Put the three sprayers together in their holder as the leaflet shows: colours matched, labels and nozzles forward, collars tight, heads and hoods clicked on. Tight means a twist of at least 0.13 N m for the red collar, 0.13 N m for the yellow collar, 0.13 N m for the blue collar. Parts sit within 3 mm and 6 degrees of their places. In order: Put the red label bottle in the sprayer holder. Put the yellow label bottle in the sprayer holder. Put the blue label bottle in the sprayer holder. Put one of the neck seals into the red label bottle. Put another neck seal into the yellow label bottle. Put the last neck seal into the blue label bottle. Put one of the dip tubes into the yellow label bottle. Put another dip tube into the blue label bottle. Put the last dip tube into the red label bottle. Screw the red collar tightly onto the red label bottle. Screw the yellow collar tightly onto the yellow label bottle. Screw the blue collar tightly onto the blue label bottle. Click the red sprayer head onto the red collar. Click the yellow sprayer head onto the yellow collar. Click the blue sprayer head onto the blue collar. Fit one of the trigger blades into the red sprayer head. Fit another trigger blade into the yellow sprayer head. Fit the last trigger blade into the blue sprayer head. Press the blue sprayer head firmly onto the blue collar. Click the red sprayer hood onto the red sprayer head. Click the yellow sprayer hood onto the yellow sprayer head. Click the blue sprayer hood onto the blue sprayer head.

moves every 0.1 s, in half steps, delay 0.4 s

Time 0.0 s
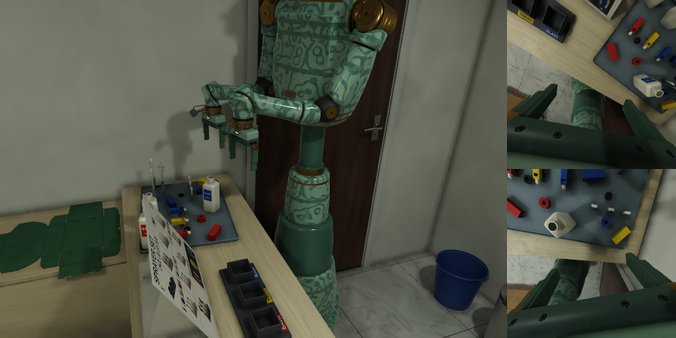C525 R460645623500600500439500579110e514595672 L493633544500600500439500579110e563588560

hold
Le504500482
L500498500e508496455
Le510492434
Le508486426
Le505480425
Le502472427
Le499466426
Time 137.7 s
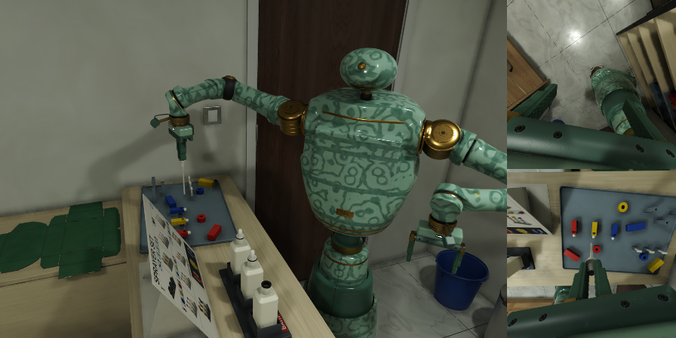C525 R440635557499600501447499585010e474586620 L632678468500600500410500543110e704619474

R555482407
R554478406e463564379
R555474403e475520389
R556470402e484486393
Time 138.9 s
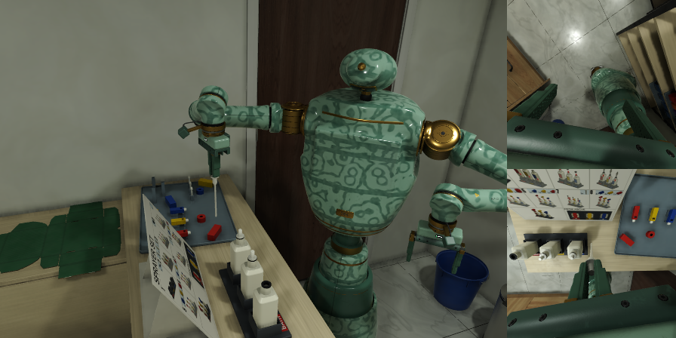C525 R477621494500600501447499585010e460594561 L632678468500600500410500543110e704619474

R559498403e548494407
R559502403
R560506404
R557512404
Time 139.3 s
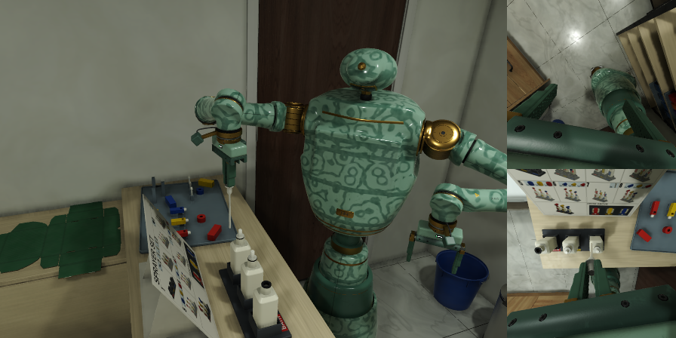C525 R488620476499600501447499585010e468586542 L632678468500600500410500543110e704619474

R554516406
R546520412
R541524424
R530530446
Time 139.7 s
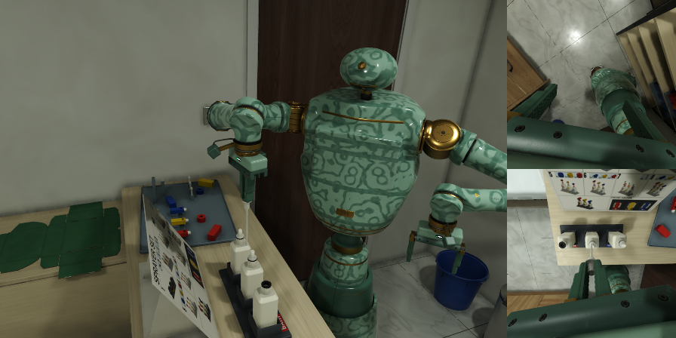C525 R501620456500600501447499585010e482585522 L632678468500600500410500543110e704619474

R518534466
R507532483
R499524494
R497512499
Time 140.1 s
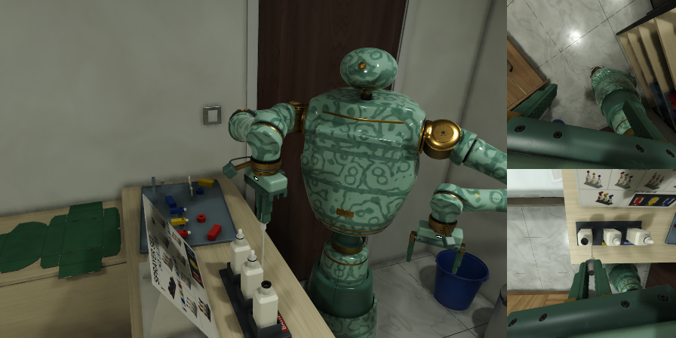C525 R510625440500600501447499585010e498587509 L632678468500600500410500543110e704619474

hold
hold
R501512502
R501526502
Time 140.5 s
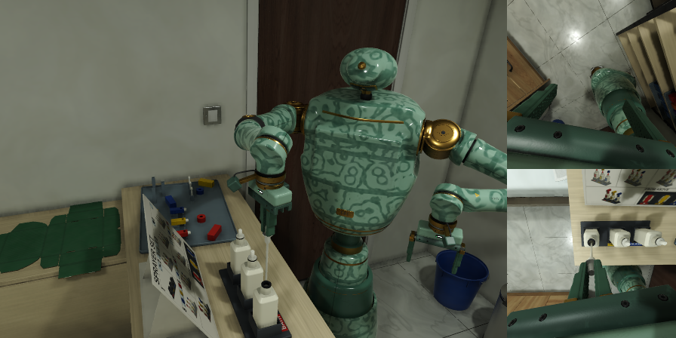C525 R510630438500600500447500585010e499590507 L632678468500600500410500543110e704619474

R500542500
R500556500
R498574501
R499590503
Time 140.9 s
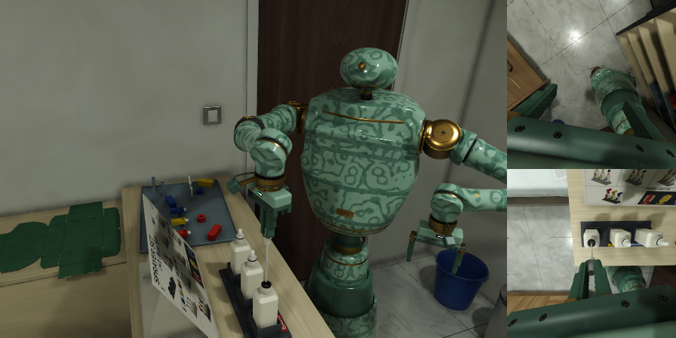C525 R510632438500600500447500585010e499592508 L632678468500600500410500543110e704619474

R503588501
R504574500e499550503
R504554500
R504542503
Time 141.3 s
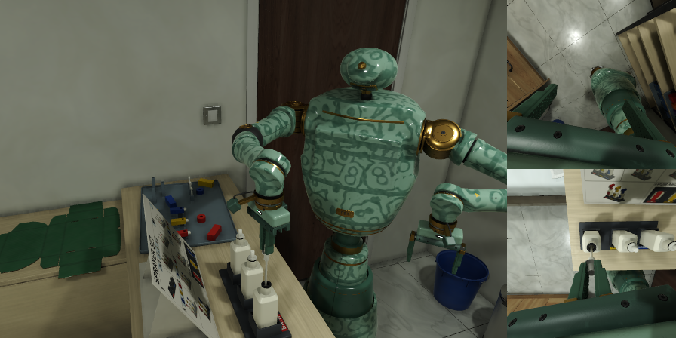C525 R510648438500600500447500585010e497601508 L632678468500600500410500543110e704618474

R502532504
R501530502
R501526502
R503520501
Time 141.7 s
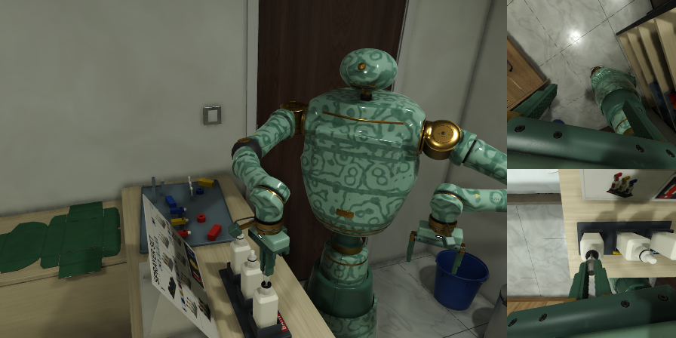C525 R511661438500600500447500585010e497609508 L632678468500600500410500543110e704619474

R501512502
hold
hold
hold
